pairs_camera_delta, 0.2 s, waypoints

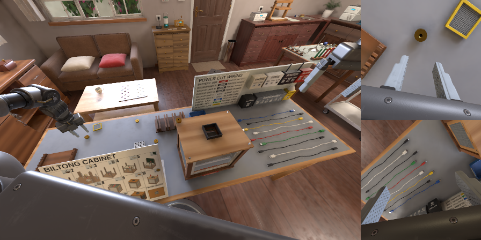R 449 -93 371, 0 64 77, -98 -16 13, 110. L -595 77 727, 0 65 76, 75 -51 42, 42. Base. Head 12 50. Camera 1457, 0 -64 -77

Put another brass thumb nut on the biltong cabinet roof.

R: position x=+0 y=+0 z=+0 | L: position x=-27 y=+9 z=+17 rotation rx=+0.5 ry=-0.3 rz=-0.1 | base forward=-1 left=+0 turn_left=-0.1
